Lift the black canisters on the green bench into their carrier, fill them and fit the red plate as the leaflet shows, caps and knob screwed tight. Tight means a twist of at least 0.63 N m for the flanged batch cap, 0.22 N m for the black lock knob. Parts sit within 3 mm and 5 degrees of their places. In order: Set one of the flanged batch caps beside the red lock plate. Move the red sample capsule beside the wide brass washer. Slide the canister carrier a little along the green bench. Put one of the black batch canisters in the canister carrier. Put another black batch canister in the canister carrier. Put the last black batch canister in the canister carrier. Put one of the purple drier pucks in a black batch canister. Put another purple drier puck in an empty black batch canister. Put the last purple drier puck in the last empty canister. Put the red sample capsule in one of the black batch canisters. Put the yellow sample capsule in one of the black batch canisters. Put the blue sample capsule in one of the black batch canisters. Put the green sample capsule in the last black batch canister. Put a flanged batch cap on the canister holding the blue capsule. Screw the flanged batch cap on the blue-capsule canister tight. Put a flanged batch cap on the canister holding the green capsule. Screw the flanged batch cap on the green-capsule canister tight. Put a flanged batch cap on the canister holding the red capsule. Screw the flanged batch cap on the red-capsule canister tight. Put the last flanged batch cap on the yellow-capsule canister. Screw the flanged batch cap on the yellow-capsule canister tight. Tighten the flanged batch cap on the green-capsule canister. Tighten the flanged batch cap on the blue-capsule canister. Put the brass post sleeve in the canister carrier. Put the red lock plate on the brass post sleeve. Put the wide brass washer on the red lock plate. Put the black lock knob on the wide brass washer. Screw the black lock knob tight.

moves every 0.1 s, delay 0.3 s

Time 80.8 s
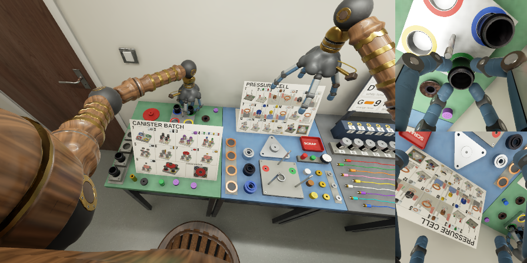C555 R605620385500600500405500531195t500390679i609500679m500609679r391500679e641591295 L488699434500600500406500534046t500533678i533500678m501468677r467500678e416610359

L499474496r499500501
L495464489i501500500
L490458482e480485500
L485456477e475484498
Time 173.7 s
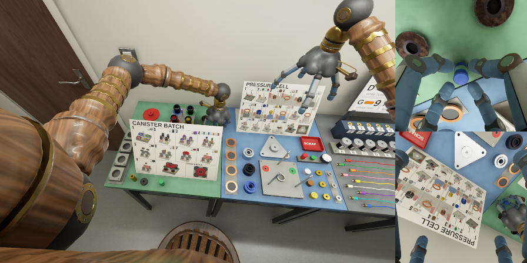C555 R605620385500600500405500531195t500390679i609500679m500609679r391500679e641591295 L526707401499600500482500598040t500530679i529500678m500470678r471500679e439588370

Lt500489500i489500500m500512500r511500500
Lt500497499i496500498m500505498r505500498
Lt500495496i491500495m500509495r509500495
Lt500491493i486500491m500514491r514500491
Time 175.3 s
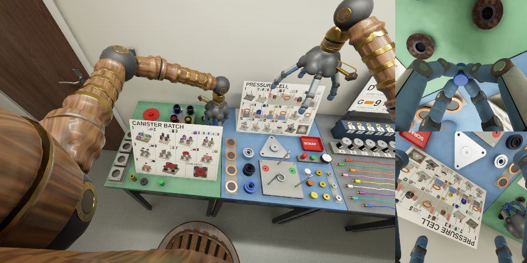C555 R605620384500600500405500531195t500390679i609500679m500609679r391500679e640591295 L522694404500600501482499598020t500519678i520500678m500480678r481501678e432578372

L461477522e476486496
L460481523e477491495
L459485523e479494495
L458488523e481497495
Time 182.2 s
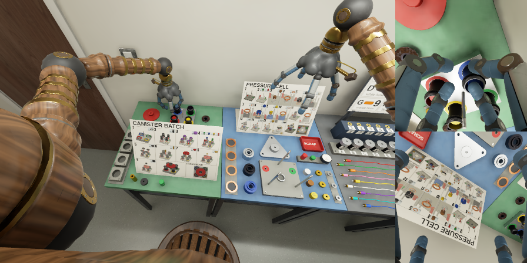C555 R605621385500600500405500531195t500390679i609500679m500609679r391500679e641591295 L459696435500600500482500598039t500529678i530500679m500470678r469500679e398580361

L522496503e522501509
hold
hold
hold
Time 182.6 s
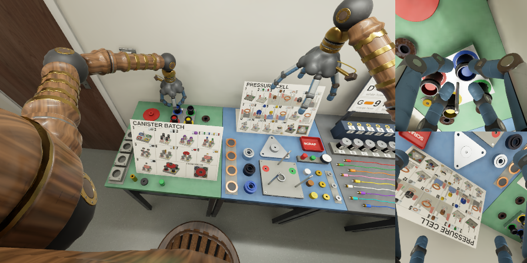C555 R605620385500600500405500531195t500390679i609500679m500609679r391500679e641591295 L467691437500600500482500598039t500529678i530500679m500470678r469500679e404577364

hold
hold
L501483491
L502466482e488479497
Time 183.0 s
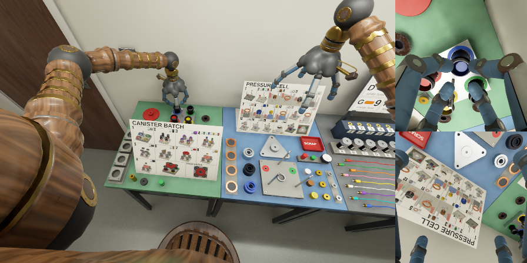C555 R605620384500600500405500531195t500390679i609500679m500609679r391500679e641591295 L467690437500600500482500598039t500529678i530500679m500470678r470500679e403577364

L501456475e485470496
Re498498503 L500453471e483469493
Re498498503 L500453469e483470492
L500454468e485470491
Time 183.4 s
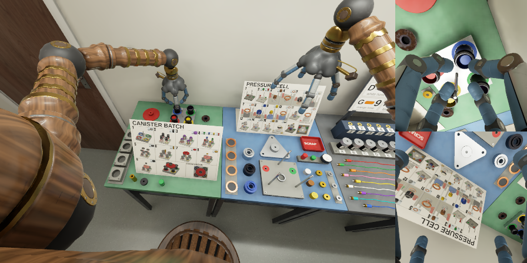C555 R605620384500600500405500531195t500390679i609500679m500609679r391500679e641591295 L467681431500600500482500598039t500529678i530500679m500470678r470500679e397568362

L500456466e484473489
L499457464e485473488
L498460461e486472487
L498462458e486475486
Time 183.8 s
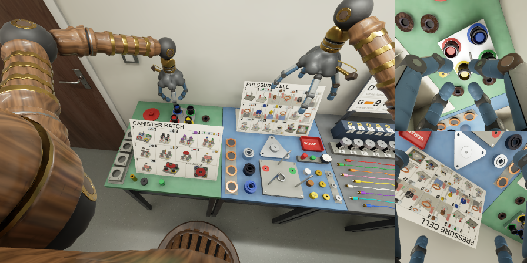C555 R605620385500600500405500531195t500390679i609500679m500609679r391500679e641590295 L467661419500600501482499598039t500529678i530500679m500470678r470500679e387553357

L497466455e485477484
L496471452e485478483
L496478449e486481483
L495484447e486486483
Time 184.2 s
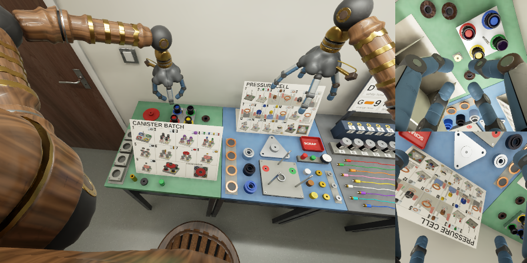C555 R605620385500600500405500531195t500390679i609500679m500609679r391500679e641591295 L466644401500600501482499598039t500529678i530500679m500470678r470500679e379540349

L494493446e486491484
L493502446e486495485
L493512447e489501489
L493520449e491508493
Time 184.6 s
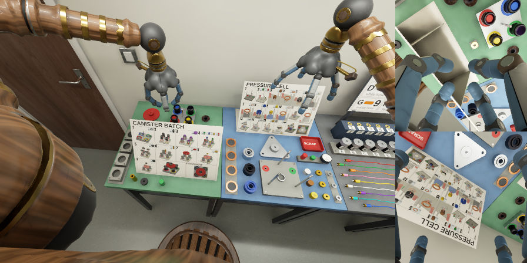C555 R605620385500600500405500531195t500390679i609500679m500609679r391500679e641591295 L464636379500600501482499598039t500529678i530500679m500470678r470500679e371532340

L494526453e493515498
L493532456e494520501
L494536460
L495539463
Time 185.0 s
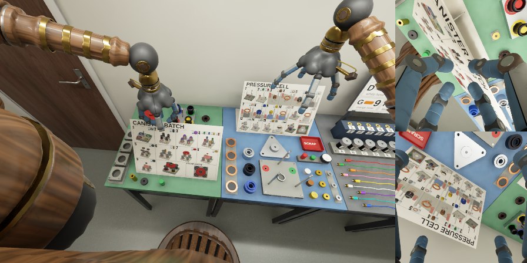C555 R605620385500600500405500531195t500390679i609500679m500609679r391500679e641590296 L461642357500600501482499598039t500529678i530500679m500470678r470500679e366534335

L495542467
L495544471
L496546473
L496546473
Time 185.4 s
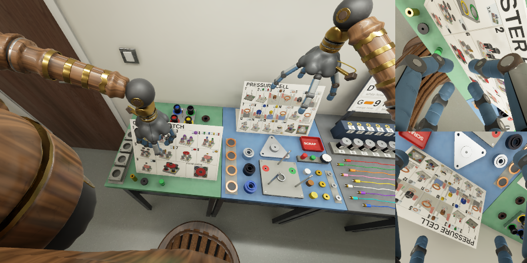C555 R605620385500600500405500531195t500390679i609500679m500609679r391500679e641591296 L458660340500600500482500598039t500529678i530500679m500470678r470500679e363548336

L496546474
L496546477
L497542481
L498533485
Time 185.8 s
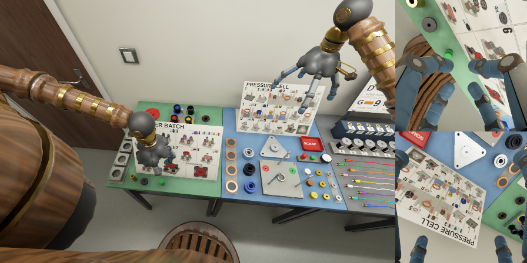C555 R605620385500600500405500531195t500390679i609500679m500609679r391500679e641591296 L456681328500600500482500598039t500529678i530500679m500470678r470500679e362569336

L499518492
L500505497
hold
hold
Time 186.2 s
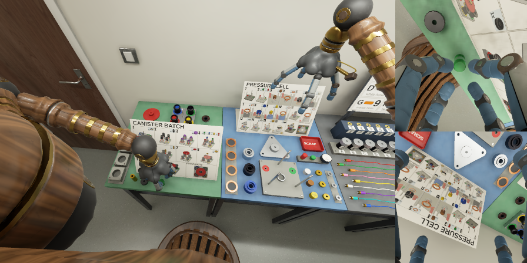C555 R605620385500600500405500531195t500390679i609500679m500609679r391500679e641591296 L454698321500600500482500598039t500529678i530500679m500470678r470500679e362582334

L501508499
L501517499
L500518499
L500515500
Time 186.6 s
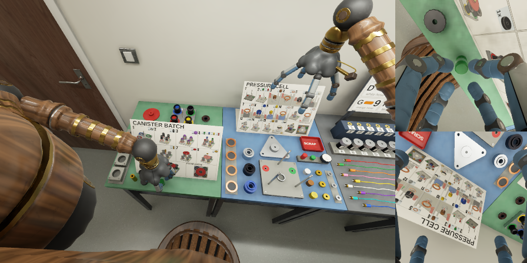C555 R605620385500600500405500531195t500390679i609500679m500609679r391500679e641591296 L454700321500600500482500598039t500529678i530500679m500470678r470500679e362583335

L500508499
hold
hold
Lt500498500i497500500m500502500r503500500
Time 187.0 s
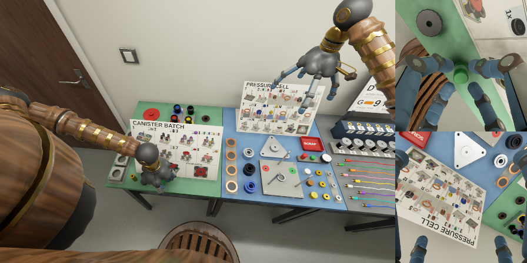C555 R605620385500600500405500531195t500390679i609500679m500609679r391500679e641591296 L454707321500600500482500598039t500529678i530500679m500470678r470500679e363588334

Lt500493501i492500500m500508501r509500500
Lt500489501i488500500m500511501r513500500
Lt500489500i489500500m500512500r512500500
Lt500496498i494500497m500506497r507500497
Lt500494496i489500494m500511494r511500494
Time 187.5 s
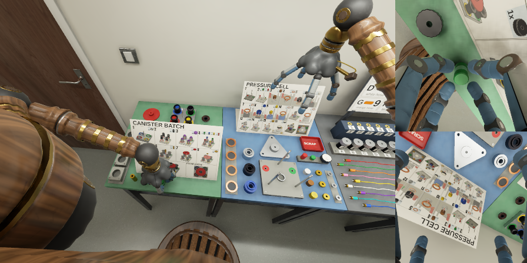C555 R605620385500600500405500531195t500390679i609500679m500609679r391500679e641591296 L454707321500600500482500598031t500525679i525500679m500474680r475500679e363588334

Lt500490494i484500491m500515491r515500491
hold
Lr515500492
hold
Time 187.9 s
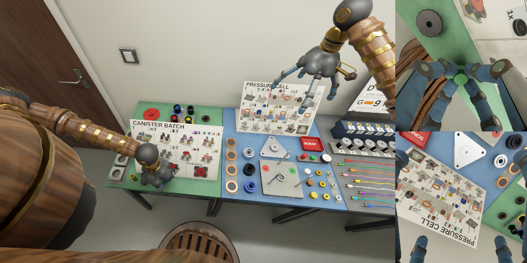C555 R605620385500600500405500531195t500390679i609500679m500609679r391500679e641591296 L454707321500600500482500598020t500520679i520500679m500480679r480500679e363588334

hold
L501487501r515501492
L502474503
L504462507e501472508
L506453511e501466508
